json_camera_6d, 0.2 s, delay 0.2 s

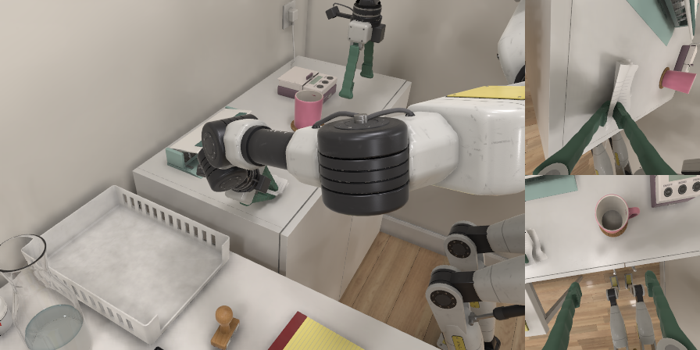R 238 -232 1125, 0 80 60, 52 -51 68, 124. L 15 35 1037, 35 21 91, 36 -93 8, 2. Camera 1469, 0 -80 -60
{"right": {"position": [0.238, -0.232, 1.125], "rotation": [-0.852, -0.314, 0.418, 0.523, -0.509, 0.684], "gripper": 0.124}, "left": {"position": [0.015, 0.035, 1.037], "rotation": [-0.865, -0.297, 0.404, 0.356, -0.932, 0.075], "gripper": 0.002}}

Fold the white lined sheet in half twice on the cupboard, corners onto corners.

{"right": {"position": [0.238, -0.232, 1.125], "rotation": [-0.852, -0.314, 0.418, 0.523, -0.509, 0.684], "gripper": 0.124}, "left": {"position": [0.015, 0.037, 1.036], "rotation": [-0.862, -0.299, 0.408, 0.427, -0.863, 0.270], "gripper": 0.017}}
